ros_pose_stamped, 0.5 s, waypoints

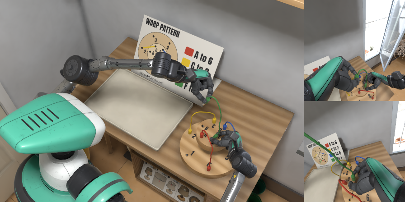R 552 -281 201, -12 83 -54, 98 1 -19, 12, tips 15 27 125, 15 66 126, 7 44 74, -10 41 66, -21 39 60. L 536 -226 411, 0 -47 -88, -100 0 0, 2, tips 15 -35 124, 16 -59 125, 7 -45 62, -10 -43 56, -22 -42 51. Base. Camera -52 -639 1356, 38 45 -80, 72 -69 -5
right_pose: {position: {x: 0.5516, y: -0.2808, z: 0.2013}, orientation: {x: -0.649, y: -0.593, z: -0.270, w: 0.394}}
right_gripper: {position: 0.0124}
right_thumb: {thumb_x: 0.0149, thumb_y: 0.0273, thumb_z: 0.1245}
right_index: {index_x: 0.0150, index_y: 0.0660, index_z: 0.1256}
right_middle: {middle_x: 0.0066, middle_y: 0.0435, middle_z: 0.0744}
right_ring: {ring_x: -0.0100, ring_y: 0.0405, ring_z: 0.0663}
right_little: {little_x: -0.0215, little_y: 0.0391, little_z: 0.0597}
left_pose: {position: {x: 0.5356, y: -0.2262, z: 0.4115}, orientation: {x: 0.687, y: -0.686, z: 0.170, w: 0.171}}
left_gripper: {position: 0.0023}
left_thumb: {thumb_x: 0.0154, thumb_y: -0.0349, thumb_z: 0.1238}
left_index: {index_x: 0.0160, index_y: -0.0593, index_z: 0.1246}
left_middle: {middle_x: 0.0067, middle_y: -0.0452, middle_z: 0.0622}
left_ring: {ring_x: -0.0105, ring_y: -0.0427, ring_z: 0.0557}
left_little: {little_x: -0.0218, little_y: -0.0416, little_z: 0.0509}
base: {forward: 0.0000, left: 0.0000, turn_left: 0.000}

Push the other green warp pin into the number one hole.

right_pose: {position: {x: 0.5544, y: -0.2827, z: 0.2004}, orientation: {x: -0.649, y: -0.593, z: -0.270, w: 0.394}}
right_gripper: {position: 0.0125}
right_thumb: {thumb_x: 0.0151, thumb_y: 0.0268, thumb_z: 0.1245}
right_index: {index_x: 0.0146, index_y: 0.0659, index_z: 0.1256}
right_middle: {middle_x: 0.0066, middle_y: 0.0434, middle_z: 0.0744}
right_ring: {ring_x: -0.0100, ring_y: 0.0406, ring_z: 0.0664}
right_little: {little_x: -0.0214, little_y: 0.0391, little_z: 0.0594}
left_pose: {position: {x: 0.5355, y: -0.2261, z: 0.4116}, orientation: {x: 0.687, y: -0.686, z: 0.170, w: 0.171}}
left_gripper: {position: 0.0000}
left_thumb: {thumb_x: 0.0160, thumb_y: -0.0448, thumb_z: 0.1208}
left_index: {index_x: 0.0177, index_y: -0.0496, index_z: 0.1215}
left_middle: {middle_x: 0.0066, middle_y: -0.0444, middle_z: 0.0629}
left_ring: {ring_x: -0.0107, ring_y: -0.0430, ring_z: 0.0553}
left_little: {little_x: -0.0211, little_y: -0.0407, little_z: 0.0517}
base: {forward: -0.0001, left: 0.0000, turn_left: 0.000}
